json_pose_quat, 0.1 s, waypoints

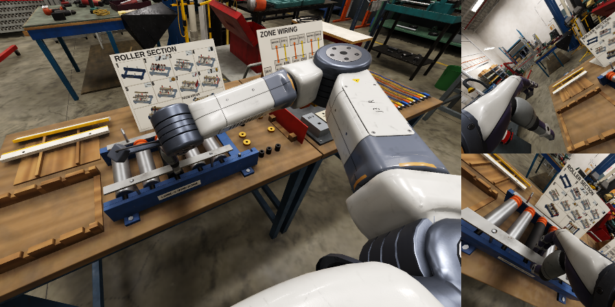R 496 -58 134, 0 1 -100, 100 0 0, 20, tips 15 30 124, 24 65 125, 6 64 125, -10 43 56, -22 42 51. L 441 395 374, 42 0 -91, -91 0 -42, 96, tips 15 12 123, 21 -106 124, 4 -106 125, -13 -107 122, -28 -104 102. Base. Camera 121 -36 543, 61 -31 -72, -45 -89 0
{"right": {"position": [0.496, -0.058, 0.134], "rotation": [0.001, -0.707, -0.707, -0.003], "gripper": 0.020, "thumb": [0.015, 0.030, 0.124], "index": [0.024, 0.065, 0.125], "middle": [0.006, 0.064, 0.125], "ring": [-0.010, 0.043, 0.056], "little": [-0.022, 0.042, 0.051]}, "left": {"position": [0.441, 0.395, 0.374], "rotation": [0.153, -0.690, 0.691, -0.153], "gripper": 0.096, "thumb": [0.015, 0.012, 0.123], "index": [0.021, -0.106, 0.124], "middle": [0.004, -0.106, 0.125], "ring": [-0.013, -0.107, 0.122], "little": [-0.028, -0.104, 0.102]}, "base": [0.000, 0.000, 0.000]}

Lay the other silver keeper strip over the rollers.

{"right": {"position": [0.497, -0.058, 0.133], "rotation": [0.001, -0.710, -0.704, 0.001], "gripper": 0.005, "thumb": [0.015, 0.039, 0.121], "index": [0.023, 0.060, 0.123], "middle": [0.006, 0.059, 0.123], "ring": [-0.011, 0.043, 0.056], "little": [-0.021, 0.042, 0.051]}, "left": {"rotation": [0.152, -0.690, 0.691, -0.152]}}
